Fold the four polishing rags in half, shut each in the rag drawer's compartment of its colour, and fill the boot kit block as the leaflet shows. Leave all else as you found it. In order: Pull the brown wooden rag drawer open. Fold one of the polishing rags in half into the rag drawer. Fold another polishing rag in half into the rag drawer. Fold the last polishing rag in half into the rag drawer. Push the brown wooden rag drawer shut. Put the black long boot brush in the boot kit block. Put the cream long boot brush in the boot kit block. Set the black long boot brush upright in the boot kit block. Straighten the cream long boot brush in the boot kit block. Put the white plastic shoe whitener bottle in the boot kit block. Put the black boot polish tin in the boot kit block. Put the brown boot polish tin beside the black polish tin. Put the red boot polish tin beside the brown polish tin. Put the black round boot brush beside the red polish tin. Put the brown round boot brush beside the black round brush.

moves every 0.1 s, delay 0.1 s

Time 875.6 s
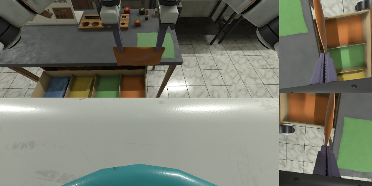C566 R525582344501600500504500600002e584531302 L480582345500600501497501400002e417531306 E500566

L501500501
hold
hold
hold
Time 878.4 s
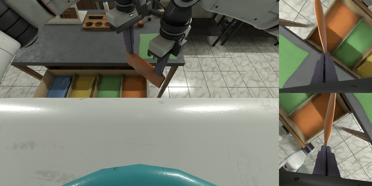C566 R522586309501600500575500566002e595531298 L492585343500600500424501434002e427532309 E500566

R494508486500513500500 L510508499500513500500
R493509486500514500500 L510509499500514499500
R493510487499514501500 L511510499501514499500
R493511488500514501500 L512511499501514500500
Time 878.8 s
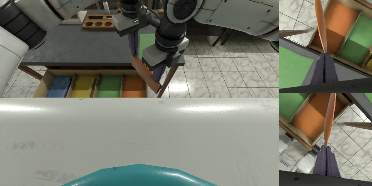C566 R519589303500600499587500549002e593533299 L497589342501600501413501452002e430534309 E500566

R493512489500514500500 L512511498500514500500
R492512490500513500500 L512512498500513500500
R491513491500513500500 L511513499500513500500
R491514492500514500500 L511514499500514500500
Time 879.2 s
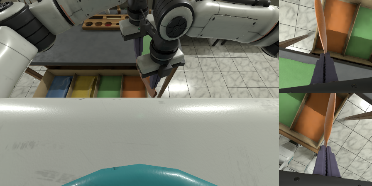C566 R515595298500600499596500529002e590536300 L502595341501600500404501471002e435537309 E500566

R491514493500514500500 L511515499500514500500
R491515494500513500500 L511515499500513500500
R491517495500512501500 L510516499501512500500
R492519496500511501500e494508501 L509518499501511499500
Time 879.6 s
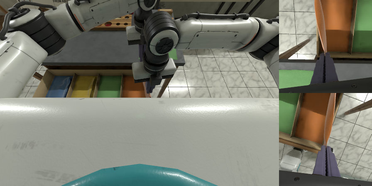C566 R511602296500600499600500509002e586541301 L507602341500600500400500491002e439540309 E500566

R494521498500509500500 L508521499500509499500e505508500
R495522499500507500500 L505523500500507500500e505508499
R496523498500505500500 L504523500500505500500e505510499
R498523499 L503523499e503510498
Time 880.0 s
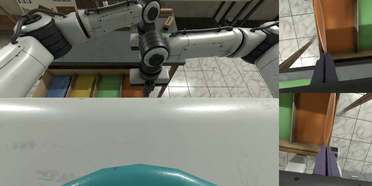C566 R509611295500600499600500498002e583544301 L509610340501600500400501502002e441543309 E500566

R499520500500501501500 L501520499500501500500
R500516500 L500516500
R501512499 L500512500
R501507500 L500507501
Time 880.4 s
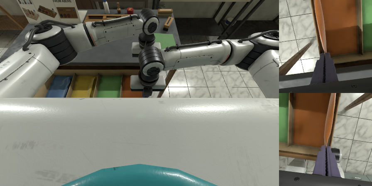C566 R508619295499600499600501497002e584549300 L510619340501600500400501503002e442547308 E500566

R500503500
hold
hold
hold
